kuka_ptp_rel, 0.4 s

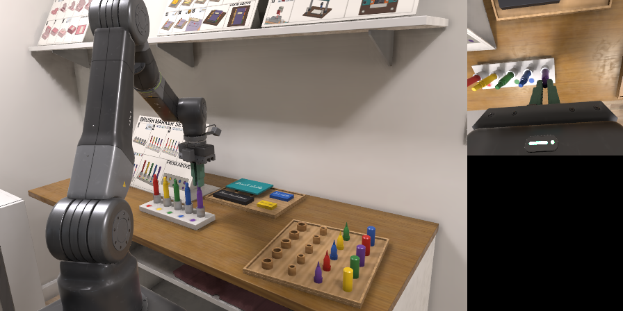R joints -29 37 86 0 57 29, 524 183 136, 0 0 -100, 0 -100 0, 9. Torso joints 480. Base. Camera -267 -615 529, 74 61 -27, 63 -78 -4

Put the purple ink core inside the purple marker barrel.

PTP_REL {A1 0.00, A2 0.53, A3 0.45, A4 0.00, A5 -0.98, A6 0.00}
GRIP(6.6)
